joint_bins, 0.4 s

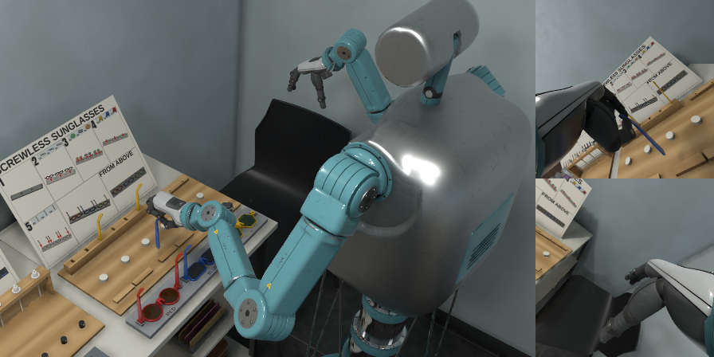R joints 35 10 -12 119 9 -112 16, 485 -201 309, 0 0 -100, 100 0 0, 96, tips 15 -12 123, 21 106 124, 4 106 125. L joints 2 36 -19 110 -20 -48 60, 505 325 161, 49 11 -86, -84 -21 -50, 0, tips 18 -35 106, 19 -53 108, 6 -45 63. Torso joints 425. Base. Camera -411 990 1264, 49 -58 -65, -72 -69 7

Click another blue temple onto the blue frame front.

128 128 128 128 128 128 128 255 128 128 128 128 128 128 128 128 128 106 91 104 160 75 94 129 0 128 128 128 128 128 128 128 128 128 128 128 128 128
